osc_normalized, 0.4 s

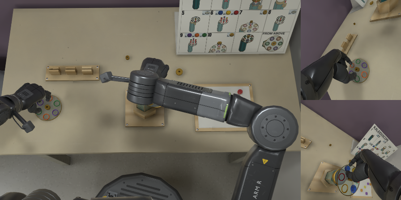R 476 70 194, -5 -6 -100, 100 3 -5, 8, tips 15 30 124, 15 63 125, 7 44 64, -10 43 57, -22 41 52. L 353 421 51, 0 1 -100, -94 33 0, 17, tips 15 -24 124, 15 -70 125, 7 -43 74, -10 -41 66, -22 -39 59. Base. Camera 139 -16 1091, 30 7 -95, 25 -97 1

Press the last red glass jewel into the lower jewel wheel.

[0.028, -0.080, 0.269, 0.000, 0.001, -0.014, 0.72, 0.000, -0.022, -0.001, 0.001, 0.023, 0.000, 0.000, 0.000, 0.040, 0.002, -0.014, 0.036, 0.003, -0.003, 0.032, 0.000, 0.000, 0.000, 0.000, 0.000, 0.000, 0.64, 0.000, 0.000, 0.000, 0.000, 0.000, 0.000, 0.000, 0.000, 0.000, 0.000, 0.000, 0.000, 0.000, 0.000, 0.000, 0.000, 0.000, 0.000]
